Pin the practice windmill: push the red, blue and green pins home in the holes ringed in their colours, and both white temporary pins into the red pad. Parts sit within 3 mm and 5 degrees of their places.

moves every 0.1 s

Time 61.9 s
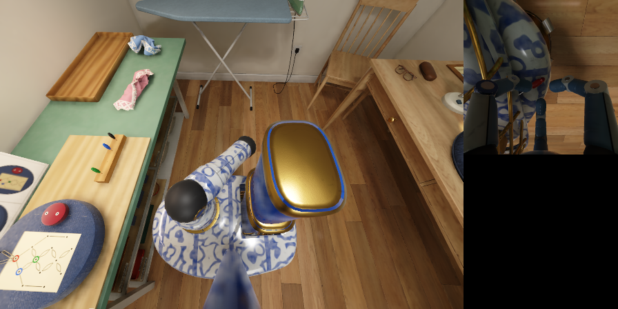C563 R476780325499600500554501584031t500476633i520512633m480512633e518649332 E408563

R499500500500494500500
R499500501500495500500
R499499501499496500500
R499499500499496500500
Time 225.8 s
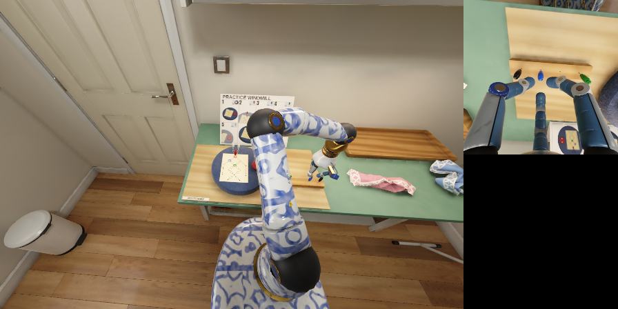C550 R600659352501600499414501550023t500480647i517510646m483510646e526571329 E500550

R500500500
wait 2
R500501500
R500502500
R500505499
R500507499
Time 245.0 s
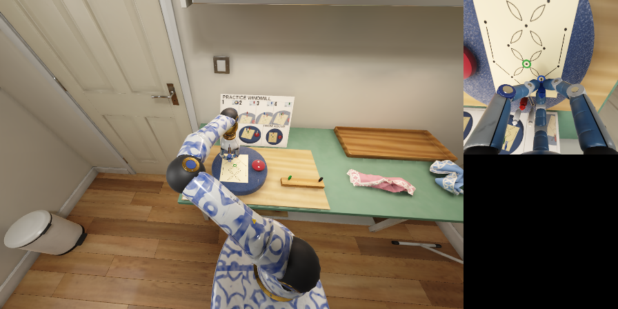C550 R501664381501600499414501550008t500490646i511507646m489507646e475587304 E500550

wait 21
R500500500
R500501500
hold
R500502499
hold
R500502500
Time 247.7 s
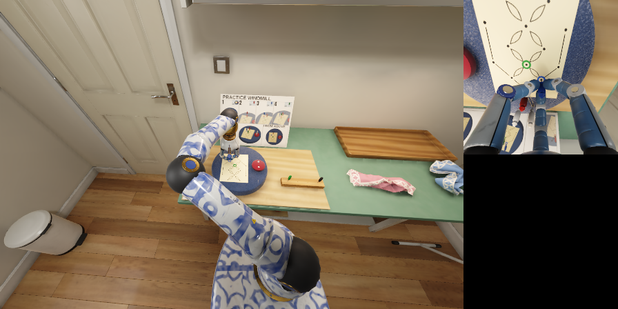C550 R501664381501600499414501550008t500490646i511507646m489507646e475587304 E500550

hold
hold
hold
hold
hold
hold
hold
hold
hold
R500501500
R500500500
hold
R500499500
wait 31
R500499500
hold
hold
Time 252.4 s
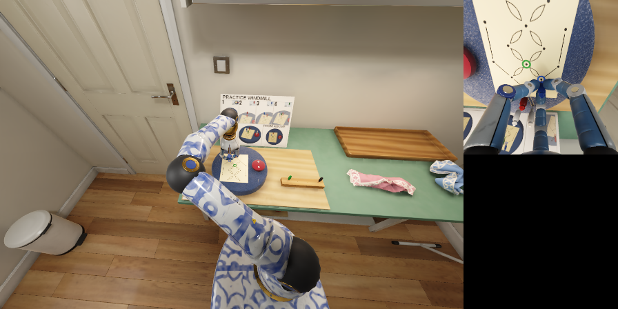C550 R501664381501600499414501550008t500490646i511507646m489507646e475587304 E500550

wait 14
R500500500
hold
R500501500
hold
Rt500504498i496498498m505497497
Rt500501499i498499499m502499499
Rt500499500i501500500m499500500
Rt500499500i501501500m499501500
Rt500498500i502501500m498501500
Rt500497500i502501500m498502500
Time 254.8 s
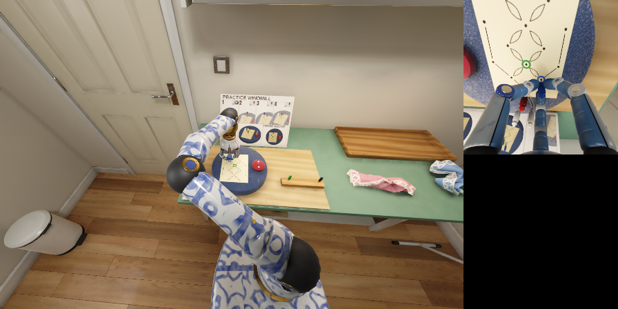C550 R501664381501600499414501550012t500488646i513507646m487507646e475588304 E500550

Rt500493500i505503500m495503500
Ri504502500m497502500
Rm498501500
Rt500498500m499500500
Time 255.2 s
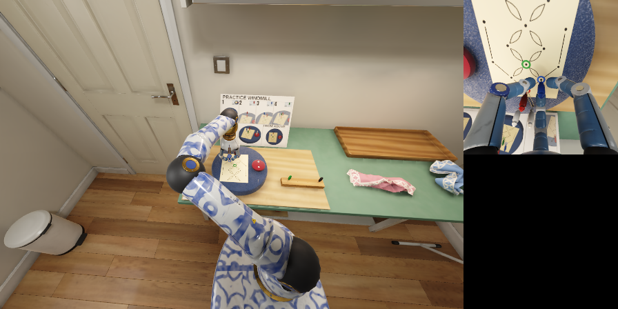C550 R501664381501600499414501550022t500481646i517510646m484510646e475588304 E500550

R500499500
R500496499
R501493499
R501490500
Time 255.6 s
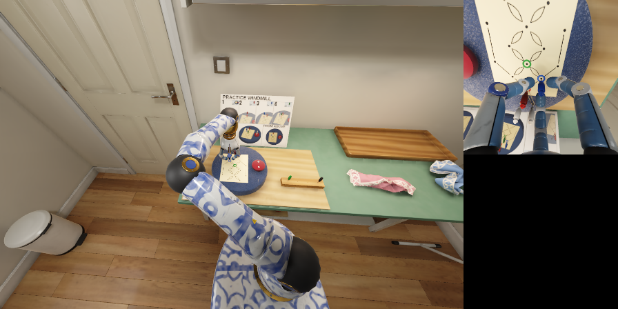C550 R501662381501600499414501550023t500480646i517510646m483510646e475587303 E500550

R501488500
R500486500
R500485501
R500485501
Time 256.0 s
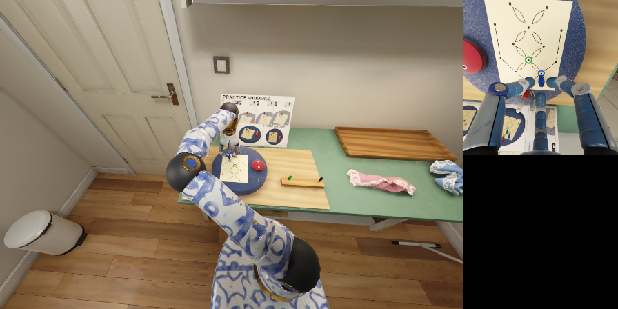C550 R501656381501600499414501550023t500480646i517510646m483510646e476584303 E500550

R501487500
R500490500
R500493500
hold
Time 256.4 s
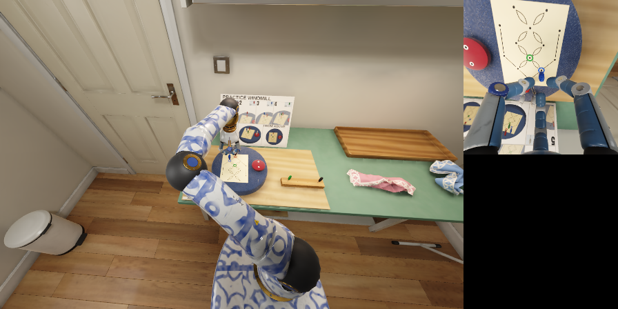C550 R501652381501600499414501550023t500480646i517510646m483510646e477582302 E500550

R500499500
hold
hold
R501500501500499500500
R501500501500498500500
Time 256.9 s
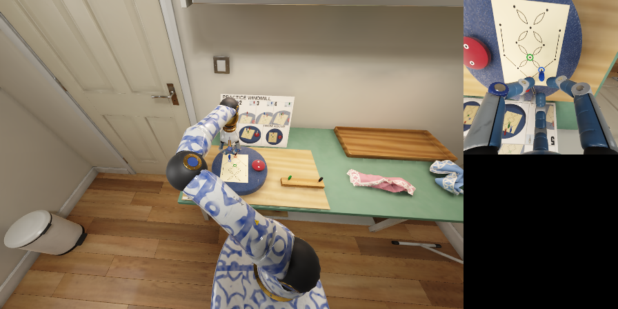C550 R501652381501600499413501549023t500480646i517510646m483510646e477582303 E500550

R501500501500495500500e500503502
R502500501500492500500
R503500502500490500500
R504499503500489500500
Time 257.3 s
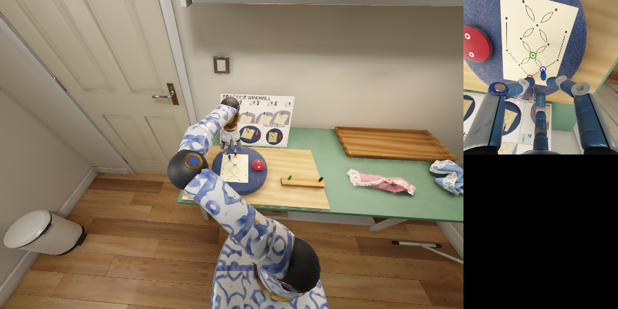C550 R502652382501600499408501538023t500480646i517510646m483510646e478582303 E500550

R504500503500487500500
R504500504500485500500
R504499504500485500500
R505499504500484500500
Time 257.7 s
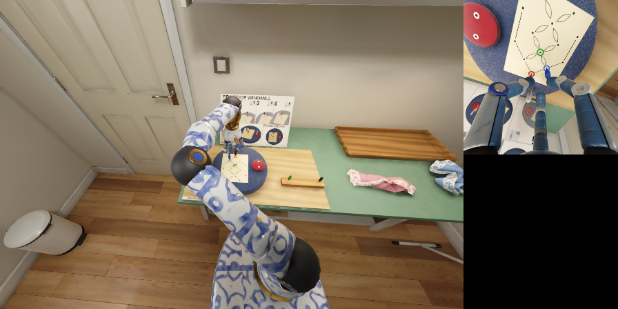C550 R504652384501600499401501517023t500480646i517510646m483510646e480581305 E500550

R505500504500483500500
R505500504500483500500
R505500504500484500500
R505500504500484500500
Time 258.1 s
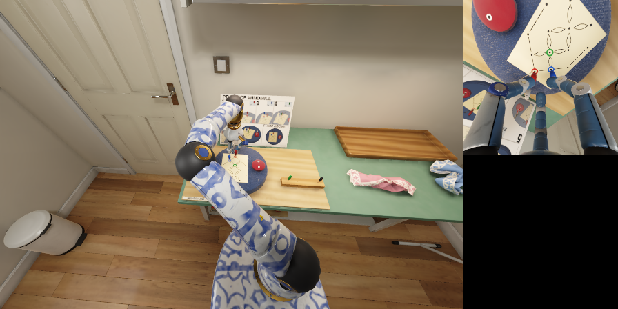C550 R506652385501600499400501491023t500480646i517510646m483510646e482579307 E500550

R504500505500485500500
R504500504501486500500
R503500503501487500500
R503499502500488500500
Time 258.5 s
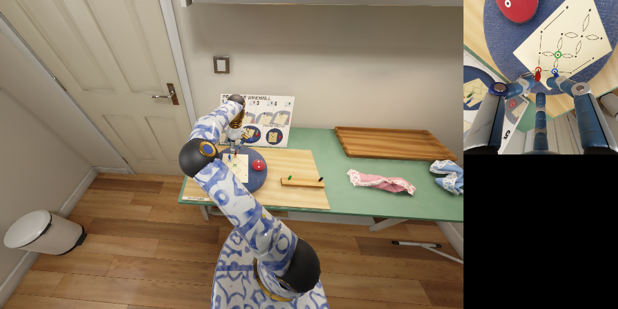C550 R507652387501600500404501471023t500480646i517510646m483510646e484578309 E500550

R504499503500490500500
R504499502500493500500
R502500501500495500500
R500501501500497500500
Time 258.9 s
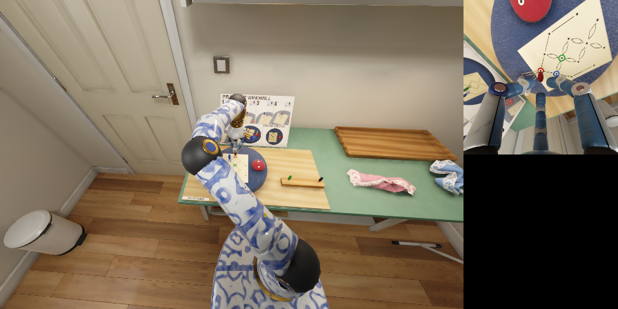C550 R508652387501600500408501461023t500480646i517510646m483510646e486577310 E500550

R500503501
R500504500
R500506499
R500508499
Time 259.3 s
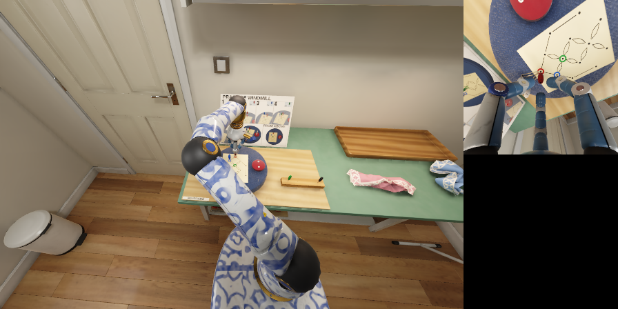C550 R508654387501600500408501461023t500480646i517510646m483510646e485578310 E500550

R501509500
R501509500
R500509500
R500509500
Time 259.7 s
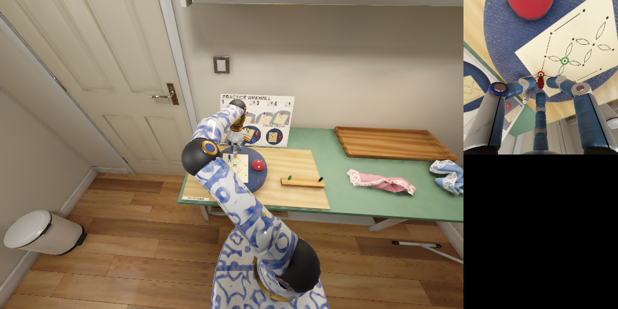C550 R508659387501600500408501461023t500480646i517510646m483510646e485580311 E500550

R500509500
R500509500
R500508500
R500507500
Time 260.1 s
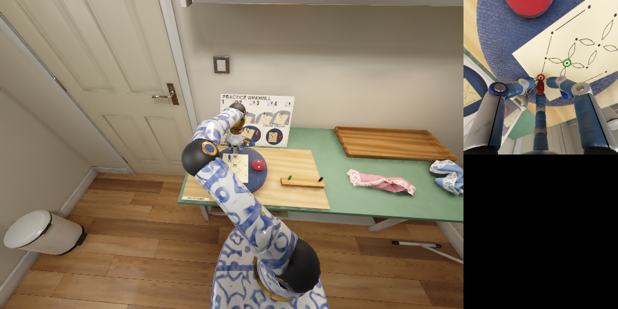C550 R508662387501600500408501461023t500480646i517510646m483510646e484581311 E500550

R500505499
R500503499
hold
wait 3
R500500501t500503500i499499500m502499500
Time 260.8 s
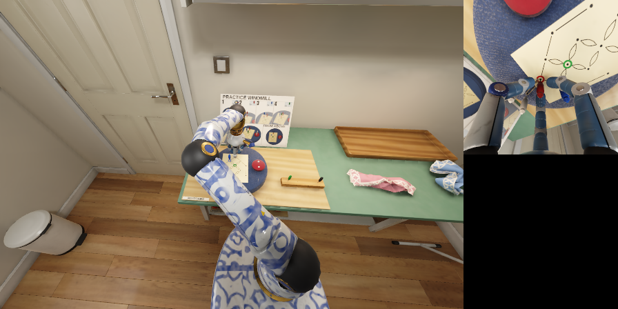C550 R508664387501600500408501461023t500480646i517510646m483510646e484582311 E500550

Rt500505500i497498500m504498500
Rt500505500
Rt500505500i496498500m504498500
Rt500505500i496498500m504498500
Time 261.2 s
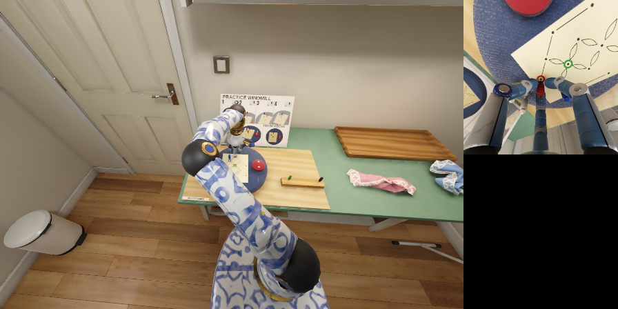C550 R508664388501600500408501461014t500486647i514508646m487508646e484582312 E500550

Rt500505500m504498500
Rt500500499i496498500m504498500
Rt500499500i498499501m499500500
Rt500504498i496498498m504497497
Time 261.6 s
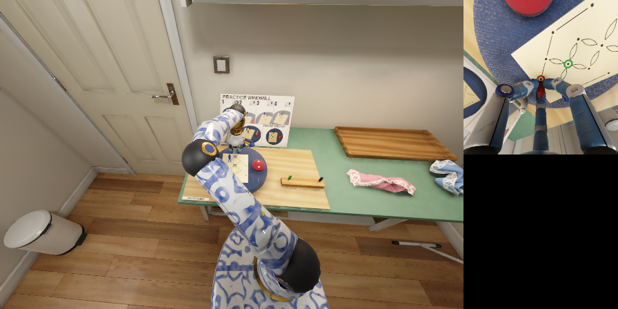C550 R508664388501600500408501461010t500487647i512507647m489507647e484582312 E500550

Rt500508497i494497496m507496496
Rt500506498i497498497m505497497
hold
hold
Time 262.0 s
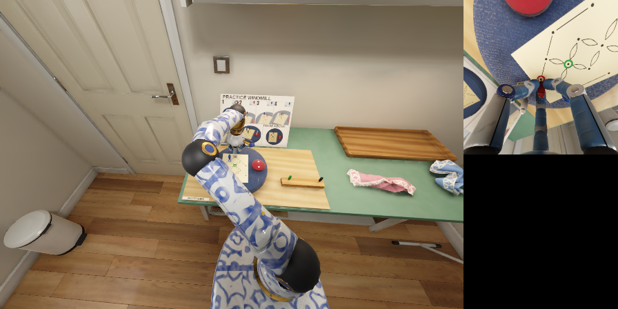C550 R508664388501600500408501461009t500489647i511507646m489507646e484582312 E500550

Rt500504498i496497498
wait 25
R500499500
hold
hold
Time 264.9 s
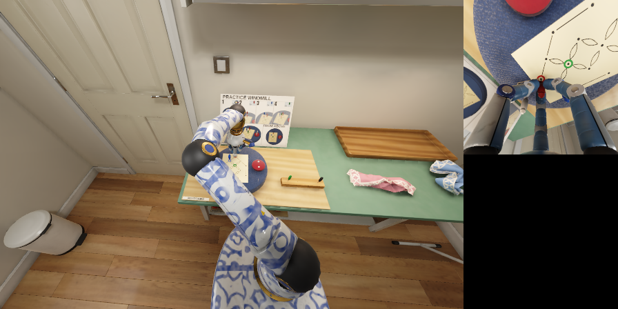C550 R508664388501600500408501461009t500489647i511507646m489507646e484582312 E500550

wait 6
Ri496496497
hold
hold
hold
hold
hold
R500498499
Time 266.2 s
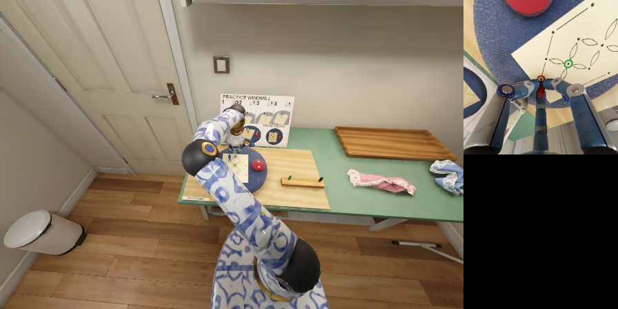C550 R508664388501600500408501461008t500489647i511506646m489507646e484582312 E500550

hold
hold
R500499500
hold
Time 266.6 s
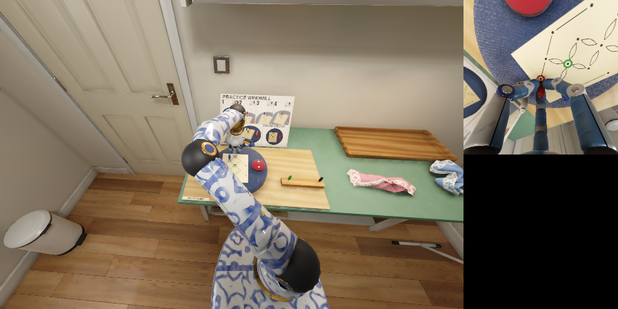C550 R508663387501600500408501461008t500489647i511506646m489507646e484582311 E500550

hold
hold
Ri496498498m504496498
hold
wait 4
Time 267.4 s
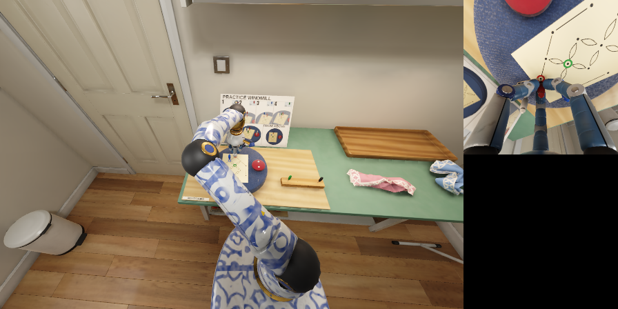C550 R508663387501600500408501461009t500489647i511506646m489506647e484582312 E500550

hold
hold
R500499500
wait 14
R500498500
hold
hold
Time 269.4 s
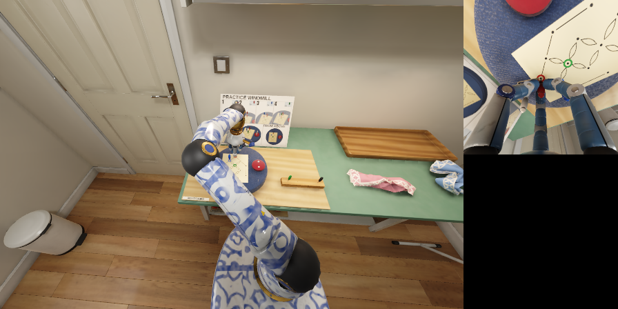C550 R508663388501600500408501461009t500489647i511506646m489506647e484582312 E500550

hold
Rt500505498i496497498m506496497
Ri495496497m507495496
Rt500506497
Rt500504498i497498498m504497497
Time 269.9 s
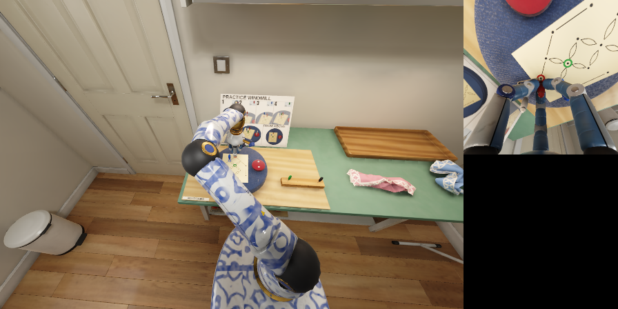C550 R508663388501600500408501461009t500489647i512506646m489506646e484582312 E500550

Ri497498499
hold
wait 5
R500500499
R501501499
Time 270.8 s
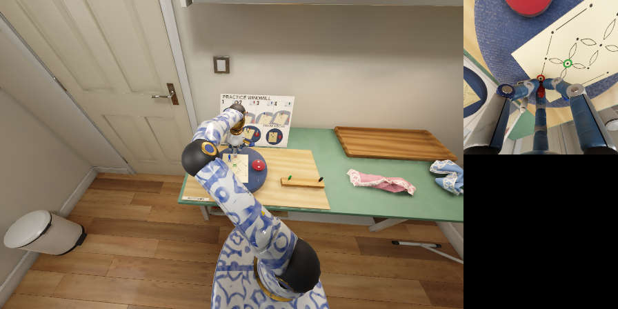C550 R508663387501600500408501461009t500489647i512506646m489506646e484582311 E500550

R501501500
R501502500
R500502500
R500502500t500505498i495498498m505496498
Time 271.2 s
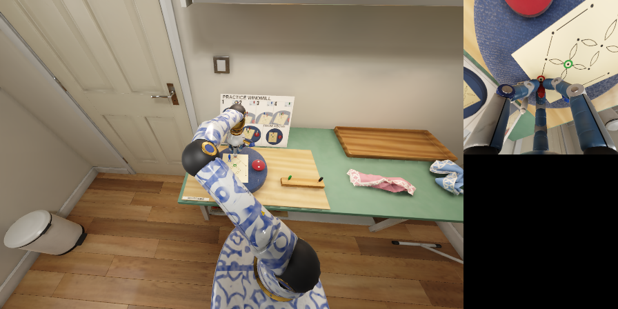C550 R508664388501600500408501461008t500489647i512506646m489506646e484582312 E500550

Ri494497497
Rt500506497m506495497
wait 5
Rt500503499i497498499m503498499
Rt500500501i499500500m501500500
Rt500499500i501500500m499500500
Rt500498500i502501500m498501500
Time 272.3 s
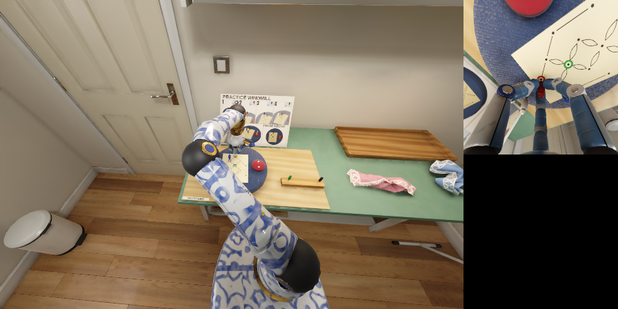C550 R508664388501600500408501461010t500488647i512507646m488507647e484582312 E500550

Rt500498499
Rt500497500i503502500m498501500
Rt500494500i504503500m496503500
Ri503502500
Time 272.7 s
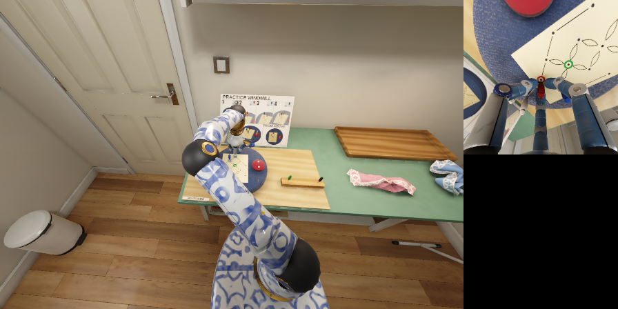C550 R508664388501600500408501461017t500484647i515509646m486508647e484582312 E500550

Ri502501500
hold
R500498500t500499500e498503500
R500496500
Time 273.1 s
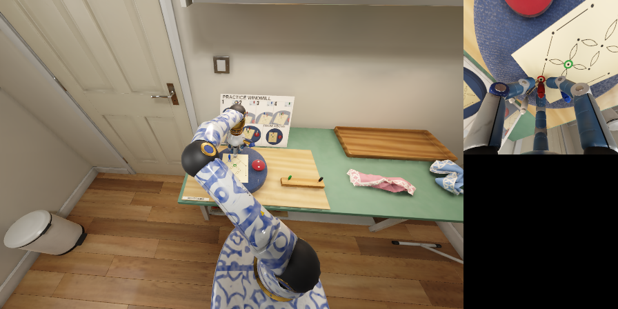C550 R508663387501600500408501461023t500480647i517510646m483510647e484582312 E500550

R500492500
R500487500
R500484500
R500482500
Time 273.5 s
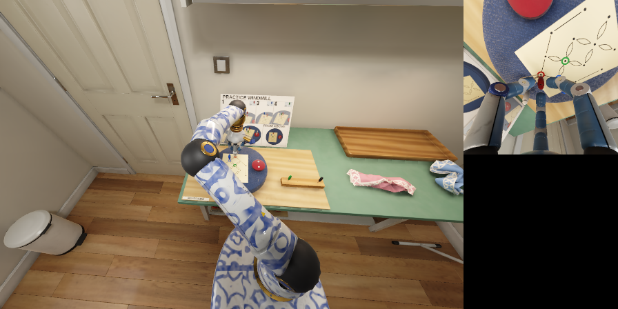C550 R508658388501600500408501461023t500480647i517510646m483510647e484580311 E500550

R500482500
R500483500
R500487500
R500491500
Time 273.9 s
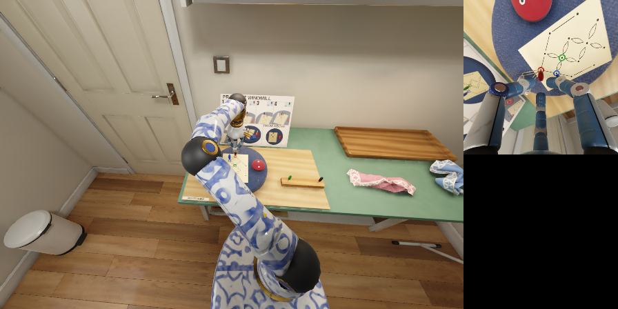C550 R508651388501600500408501461023t500480647i517510646m483510647e485577310 E500550

R500494500
hold
hold
hold
R502500499500499500500
